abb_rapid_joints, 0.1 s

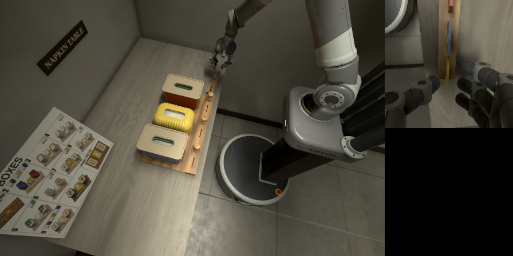R joints 23 39 -19 106 16 41 -67, 501 -332 102, 9 0 -100, 99 -6 9, 25, tips 0 -25 176, 30 22 178, 0 23 178, -30 23 178. Torso joints 780. Base. Camera 489 553 836, 7 -48 -88, -96 -26 7
MoveAbsJ [23.1,38.8,-19.2,106.2,15.9,40.9,-66.7], vmax, fine, tool0;
g_MoveTo 24.8;
Set_thumb [0.0,-25.2,175.8];
Set_index [30.3,22.2,177.9];
Set_middle [0.0,22.9,178.0];
Set_ring [-30.3,22.8,177.9];
Set_torso [780.1];
Set_base [0.0,0.0,0.0];

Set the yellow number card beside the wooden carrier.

MoveAbsJ [23.6,39.8,-18.6,106.2,16.7,39.7,-66.9], vmax, fine, tool0;
g_MoveTo 22.9;
Set_thumb [0.0,-24.4,175.7];
Set_index [30.3,21.7,178.0];
Set_middle [0.0,21.9,178.0];
Set_ring [-30.3,21.8,177.9];
